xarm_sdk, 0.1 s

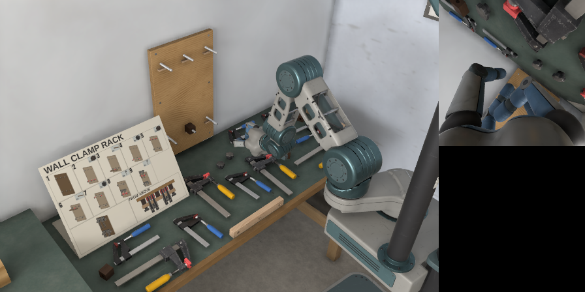R 641 89 109, 85 -16 -51, 20 98 3, 39, tips 0 -29 157, -23 0 98, 0 29 157, -7 0 144. Base. Camera -412 940 1119, 65 -45 -61, -57 -82 0
arm.set_servo_cartesian([640.9, 89.1, 108.8, 176.7, 59.6, 165.7])
arm.set_gripper_position(204)
arm.move_thumb(0.0, -28.8, 157.1)
arm.move_index(-23.4, 0.0, 98.5)
arm.move_middle(0.0, 28.7, 157.1)
arm.move_ring(-6.8, 0.0, 144.3)
base.move(0.0, 0.0, 0.0)

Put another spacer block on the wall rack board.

arm.set_servo_cartesian([621.9, 50.9, 96.7, 177.2, 54.8, 161.1])
arm.set_gripper_position(207)
arm.move_thumb(0.0, -28.9, 157.1)
arm.move_index(-23.5, 0.0, 98.3)
arm.move_middle(0.0, 28.8, 157.0)
arm.move_ring(-1.9, 0.0, 140.4)
